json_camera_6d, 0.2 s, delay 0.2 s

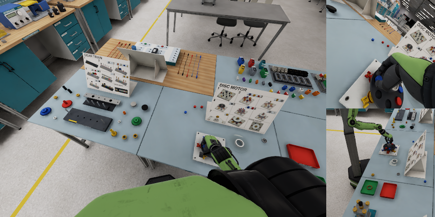R 263 235 782, 0 56 83, 14 -82 55, 12, tips 15 31 124, 24 58 125, 6 59 125, -10 43 56. Base. Head -10 56. Camera 855, 0 -56 -83
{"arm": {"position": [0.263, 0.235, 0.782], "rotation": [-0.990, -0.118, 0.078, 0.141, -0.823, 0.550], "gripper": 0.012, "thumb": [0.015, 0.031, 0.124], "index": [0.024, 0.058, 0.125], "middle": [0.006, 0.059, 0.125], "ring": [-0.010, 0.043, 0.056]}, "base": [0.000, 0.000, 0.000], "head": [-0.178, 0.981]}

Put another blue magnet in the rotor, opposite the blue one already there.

{"arm": {"position": [0.261, 0.237, 0.783], "rotation": [-0.990, -0.118, 0.079, 0.142, -0.824, 0.549], "gripper": 0.000, "thumb": [0.016, 0.041, 0.121], "index": [0.023, 0.054, 0.123], "middle": [0.006, 0.054, 0.122], "ring": [-0.010, 0.043, 0.056]}, "base": [0.000, 0.000, 0.000], "head": [-0.178, 0.981]}
